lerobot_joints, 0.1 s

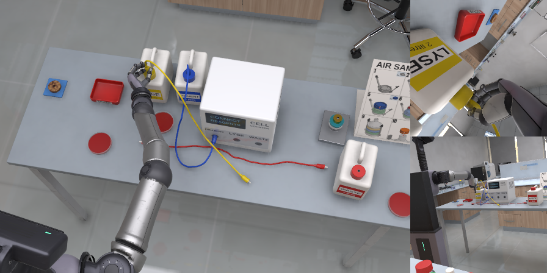R joints 90 24 53 49 -32 20 -113, 789 -193 1033, 85 -49 -19, 49 87 -2, 8, tips 10 27 104, 24 47 105, 5 47 106, -10 43 102. Torso joints 845. Base. Camera -174 -448 2538, 42 4 -91, -3 -100 -6
{"j1.pos": 90.0, "j2.pos": 24.4, "j3.pos": 53.3, "j4.pos": 49.3, "j5.pos": -31.8, "j6.pos": 20.3, "j7.pos": -112.9, "grip.pos": 10, "thumb_x.pos": 10.4, "thumb_y.pos": 26.6, "thumb_z.pos": 104.3, "index_x.pos": 23.9, "index_y.pos": 47.1, "index_z.pos": 105.1, "middle_x.pos": 4.7, "middle_y.pos": 47.2, "middle_z.pos": 105.6, "ring_x.pos": -10.2, "ring_y.pos": 43.2, "ring_z.pos": 101.9, "t1.pos": 845.3, "forward.pos": 0.0, "left.pos": 0.0, "turn_left.pos": 0.0}

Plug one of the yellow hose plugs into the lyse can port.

{"j1.pos": 90.8, "j2.pos": 24.6, "j3.pos": 51.9, "j4.pos": 50.1, "j5.pos": -30.0, "j6.pos": 19.6, "j7.pos": -113.9, "grip.pos": 0, "thumb_x.pos": 15.4, "thumb_y.pos": 53.6, "thumb_z.pos": 93.3, "index_x.pos": 16.9, "index_y.pos": 35.1, "index_z.pos": 100.1, "middle_x.pos": 3.7, "middle_y.pos": 37.2, "middle_z.pos": 101.6, "ring_x.pos": -10.2, "ring_y.pos": 40.1, "ring_z.pos": 101.0, "t1.pos": 844.7, "forward.pos": -0.2, "left.pos": -0.1, "turn_left.pos": 0.0}
